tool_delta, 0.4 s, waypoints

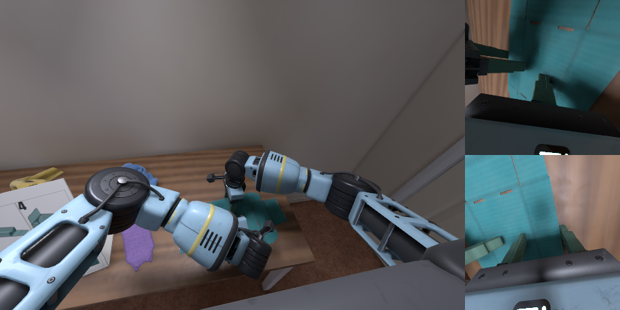R -13 570 332, -15 98 -11, -26 7 96, 67. L 10 572 234, -18 78 61, 22 63 -74, 0. Base. Camera 587, 0 68 74, 100 0 0

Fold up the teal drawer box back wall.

R505494479531493505498 L499506510498500500500 B500500500
